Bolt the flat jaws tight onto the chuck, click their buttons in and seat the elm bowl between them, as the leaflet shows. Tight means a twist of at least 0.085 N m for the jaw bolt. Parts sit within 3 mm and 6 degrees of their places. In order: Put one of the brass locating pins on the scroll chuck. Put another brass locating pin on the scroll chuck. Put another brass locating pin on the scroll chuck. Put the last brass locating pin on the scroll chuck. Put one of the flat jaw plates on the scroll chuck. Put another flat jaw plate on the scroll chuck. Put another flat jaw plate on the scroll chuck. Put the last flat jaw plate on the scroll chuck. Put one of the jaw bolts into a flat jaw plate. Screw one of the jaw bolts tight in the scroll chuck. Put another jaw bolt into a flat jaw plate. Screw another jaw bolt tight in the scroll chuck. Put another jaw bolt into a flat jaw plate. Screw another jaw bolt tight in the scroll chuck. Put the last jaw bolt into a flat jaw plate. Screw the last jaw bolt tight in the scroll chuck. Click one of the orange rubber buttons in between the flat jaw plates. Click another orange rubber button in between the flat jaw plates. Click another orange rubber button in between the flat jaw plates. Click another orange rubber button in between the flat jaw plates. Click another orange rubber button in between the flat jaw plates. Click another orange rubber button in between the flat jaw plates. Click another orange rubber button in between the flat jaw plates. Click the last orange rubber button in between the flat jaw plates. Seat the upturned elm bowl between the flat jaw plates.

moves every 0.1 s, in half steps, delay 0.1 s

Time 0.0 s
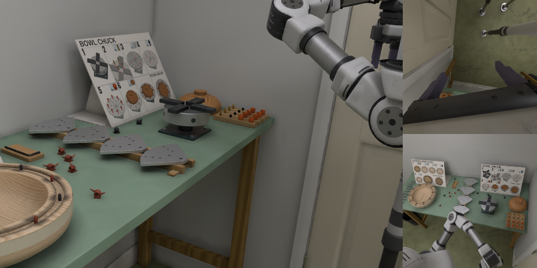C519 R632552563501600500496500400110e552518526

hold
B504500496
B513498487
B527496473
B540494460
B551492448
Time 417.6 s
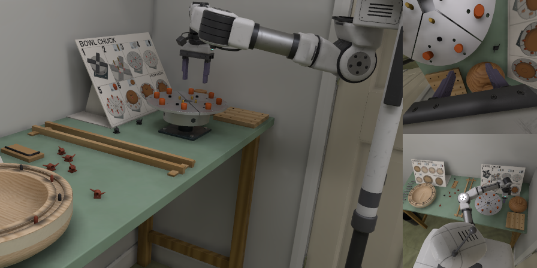C519 R502585640501600497411502546075e512529555

R524510617e523510615
R521526611e528518607
R518542597e530526593
R512552564e521526561
R504552529
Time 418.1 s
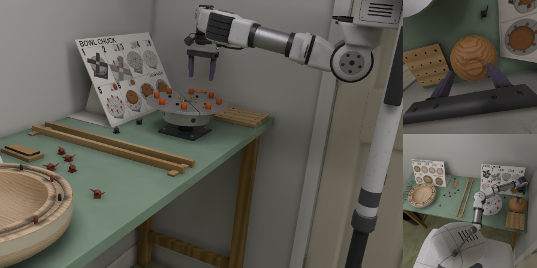C519 R507590667501600497411502546075e519533581

R499534507
hold
hold
hold
R497512499
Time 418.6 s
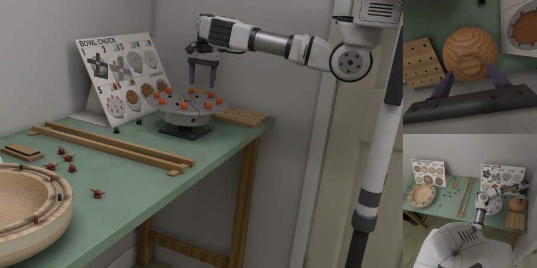C519 R507596669500600497411501546075e519536581

R496524497
R498532496
R499530498
R500520500
hold
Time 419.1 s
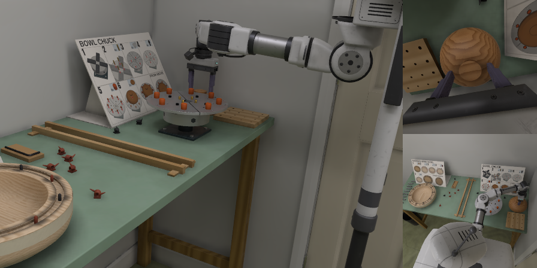C519 R507602669500600497411501546075e519539581

R500500500
hold
R500500500500500500460
R500500500500500500460
R500500500500500500460
hold
R500500500500500500460
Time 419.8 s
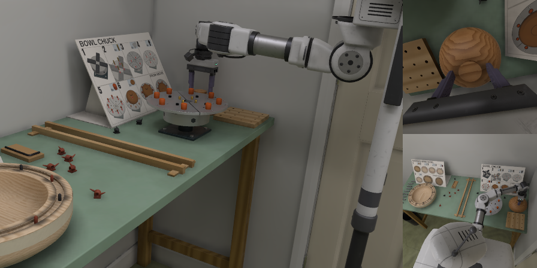C519 R507602669500600498411501546057e519539581

R500500500500500500460
R500500500500500500490
R500500500500500500490
R500500500500500500490
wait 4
R500482500
R500462500
R500436500e502468499
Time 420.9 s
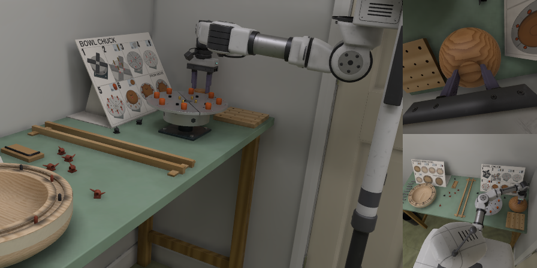C519 R507599669500600498411501546047e519538581

R500420500e504456500
R499406498e506450499
R500400491e505450497
R496402475e499454478
R492412456e493456461
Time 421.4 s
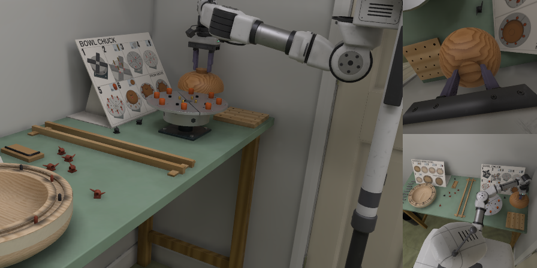C519 R507576667500600498411501546047e519526579

R488438431e483466434
R485462413e477478415
R483484400e477490401
R484494398e480496399
R484500398e486498398
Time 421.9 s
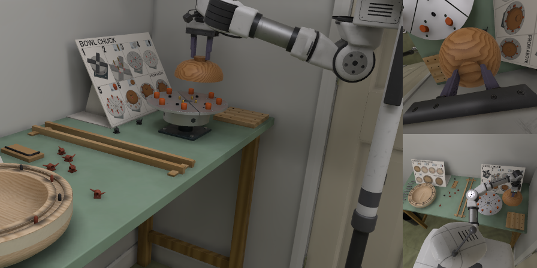C519 R503567645500600498411501546047e514521558

R482500399e492498400
R482500399e497500402
R484500398e502504402
R484500398e507504403
R482498399e513500407
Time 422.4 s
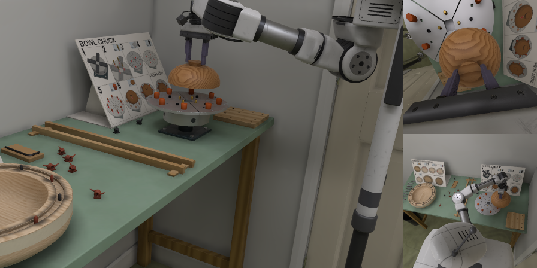C519 R499567619500600498411501546047e514521532

R482500399e518504406
R484502402e521508412
R487508421500500500500e519512429
R491514446e515510451
R495510473
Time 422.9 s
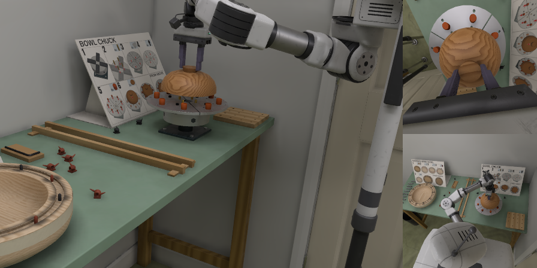C519 R496569597501600498411501546047e519523512

hold
hold
R500500500
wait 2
R502504499
R504510495
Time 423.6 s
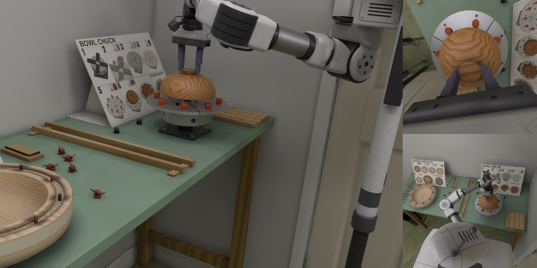C519 R496570596501600497411502546047e519524511

R503512496
R502510499
R501512502
R500514500
R500516500
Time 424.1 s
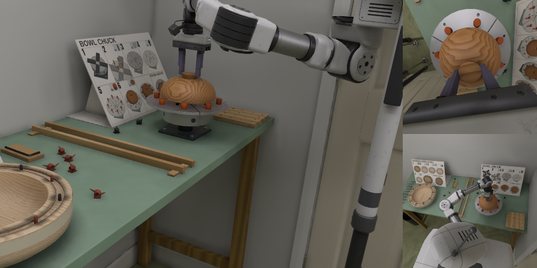C519 R496573596501600497411502546047e519526511

R500514500
R500514500
R500512500
R500508500
R500504500
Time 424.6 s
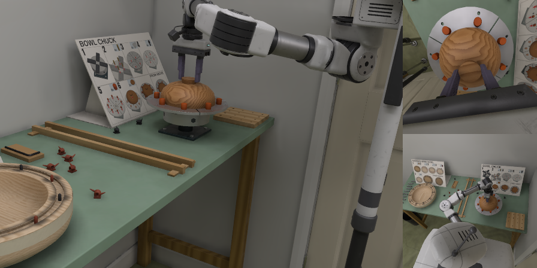C519 R496576596501600497411502546047e519527510

hold
hold
R500504500500500500528
hold
hold
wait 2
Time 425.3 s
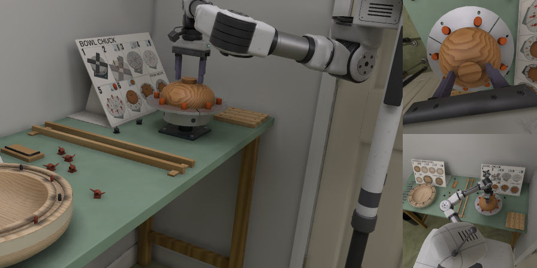C519 R496577596501600497411502546075e519528510

hold
R500492500
R502478499e503484501
R504456498e506472499
R507434496e507466501
R514418492e512460496
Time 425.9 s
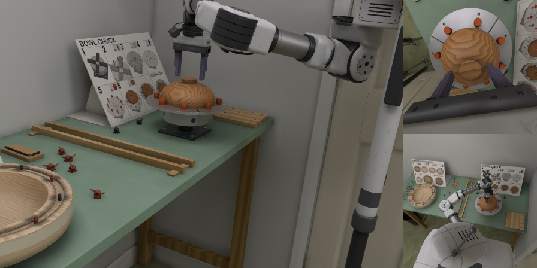C519 R497571595501600497411502546075e520523510

R526412486e516456491
R537416480e519458485
R546428475e521464480
R546446475e520472478
R539464479
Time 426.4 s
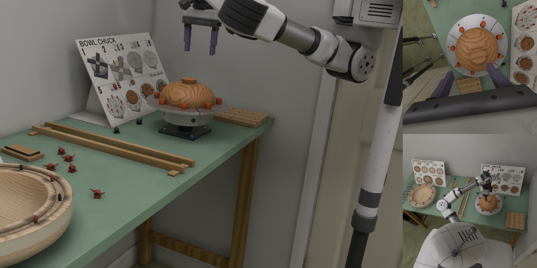C519 R505551591500600498411501546075e525513506

R526480486
hold
hold
hold
hold
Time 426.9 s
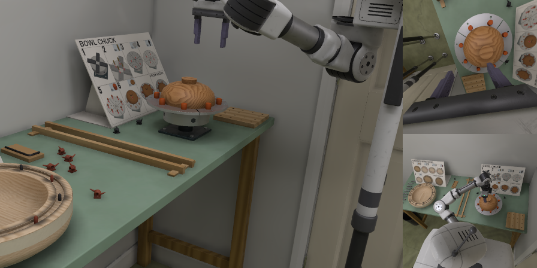C519 R510547589500600497411502546075e526512505

hold
hold
hold
hold
hold
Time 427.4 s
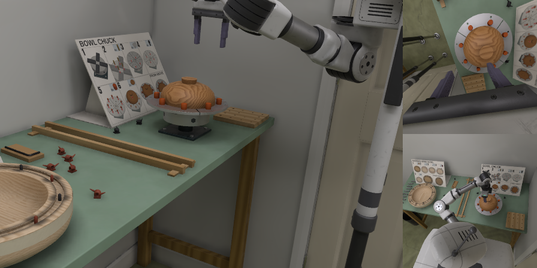C519 R509547589501600497411502546075e526512505

hold
hold
hold
hold
hold
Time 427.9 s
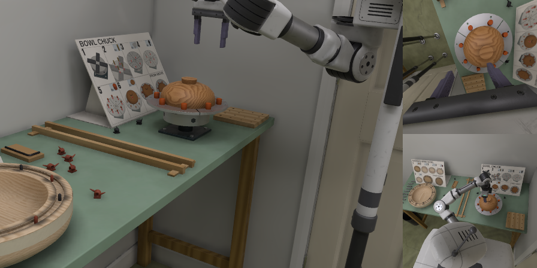C519 R509547589501600497411502546075e526512505

done
